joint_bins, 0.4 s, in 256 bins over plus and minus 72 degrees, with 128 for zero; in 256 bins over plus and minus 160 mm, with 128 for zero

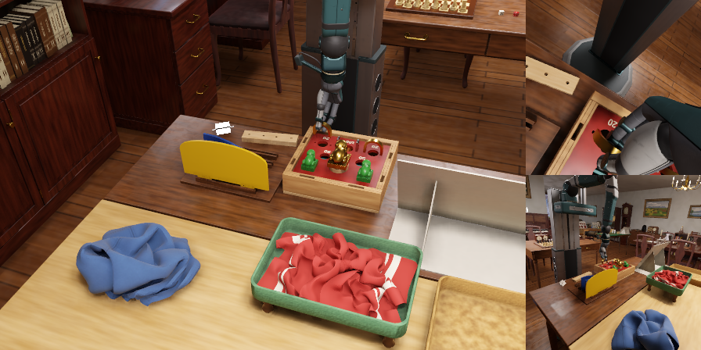R joints -26 70 118 -9 -147, 379 123 129, 61 -7 -79, -79 10 -61, 3, tips 15 38 125, 21 56 125, 4 56 126. Torso joints 936. Base. Camera 1563 618 972, -68 -39 -62, -47 88 -5

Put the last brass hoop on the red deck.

128 134 124 126 118 6 128 128 128 128 128 128 128 128 127 128 128 128 128
